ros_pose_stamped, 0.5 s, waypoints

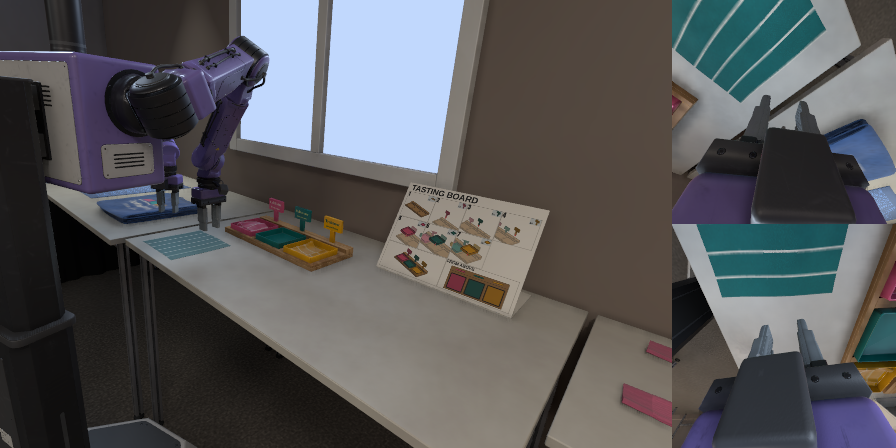R 401 -18 98, 0 -1 -100, 99 -12 0, 37. L 456 234 95, 0 0 -100, -42 91 0, 38. Base. Camera -434 -860 473, 86 41 -29, 45 -89 8
right_pose: {position: {x: 0.4007, y: -0.0179, z: 0.0982}, orientation: {x: 0.748, y: 0.664, z: -0.004, w: 0.001}}
right_gripper: {position: 0.0371}
left_pose: {position: {x: 0.4560, y: 0.2340, z: 0.0946}, orientation: {x: 0.217, y: -0.976, z: 0.001, w: 0.000}}
left_gripper: {position: 0.0380}
base: {forward: 0.0000, left: 0.0000, turn_left: 0.000}

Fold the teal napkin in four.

right_pose: {position: {x: 0.3991, y: 0.0191, z: 0.0664}, orientation: {x: 0.789, y: 0.615, z: -0.002, w: 0.000}}
right_gripper: {position: 0.0411}
left_pose: {position: {x: 0.4500, y: 0.2040, z: 0.0760}, orientation: {x: 0.470, y: -0.882, z: 0.001, w: 0.001}}
left_gripper: {position: 0.0410}
